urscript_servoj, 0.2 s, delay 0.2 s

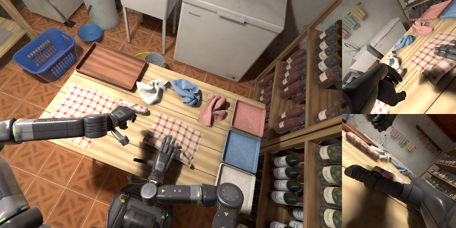R joints 66 16 -110 118 -5 -103 108, 405 5 0, 47 -1 -88, 88 -1 47, 96, tips 123 5 32, 27 143 97, 4 153 102, -17 143 100, -40 126 81. L joints 105 58 -108 121 63 -58 57, 461 196 133, 0 0 -100, -96 26 0, 26, tips 15 -26 124, 21 -67 125, 4 -67 125, -12 -68 122, -28 -69 109. Torso joints 329. Base. Camera 271 -4 858, 39 5 -92, 33 -94 9
servoj([1.1538, 0.2720, -1.9151, 2.0516, -0.0887, -1.8024, 1.8883]) # right
rq_move(0) # right
set_thumb([0.123, 0.005, 0.032]) # right
set_index([0.027, 0.143, 0.097]) # right
set_middle([0.004, 0.153, 0.102]) # right
set_ring([-0.017, 0.143, 0.100]) # right
set_little([-0.040, 0.126, 0.081]) # right
servoj([1.8385, 1.0077, -1.8763, 2.1042, 1.0969, -1.0099, 0.9992]) # left
rq_move(185) # left
set_thumb([0.015, -0.026, 0.124]) # left
set_index([0.021, -0.067, 0.125]) # left
set_middle([0.004, -0.067, 0.125]) # left
set_ring([-0.012, -0.068, 0.122]) # left
set_little([-0.028, -0.069, 0.109]) # left
set_torso([0.329])
set_base([0.000, 0.000, 0.0000])

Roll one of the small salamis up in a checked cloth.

servoj([1.0902, 0.2213, -1.9493, 2.0683, -0.1235, -1.9361, 1.9326]) # right
rq_move(1) # right
set_thumb([0.123, 0.005, 0.031]) # right
set_ring([-0.018, 0.145, 0.097]) # right
set_little([-0.040, 0.126, 0.082]) # right
set_ring([-0.013, -0.068, 0.121]) # left
set_little([-0.028, -0.070, 0.109]) # left
set_base([0.000, 0.000, 0.0001])
